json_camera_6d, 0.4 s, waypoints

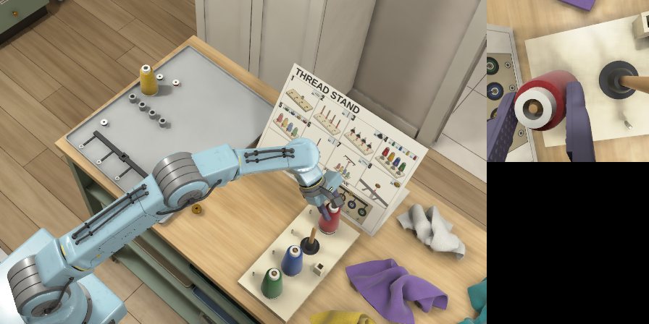R 216 136 1520, 42 77 48, -66 62 -42, 41. Base. Camera 1464, 2 -54 -84
{"arm": {"position": [0.216, 0.136, 1.520], "rotation": [0.624, 0.137, -0.770, -0.660, 0.620, -0.424], "gripper": 0.041}, "base": [0.000, 0.000, 0.000]}

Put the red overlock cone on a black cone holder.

{"arm": {"position": [0.216, 0.139, 1.525], "rotation": [0.625, 0.139, -0.768, -0.660, 0.621, -0.424], "gripper": 0.032}, "base": [0.000, 0.000, 0.000]}
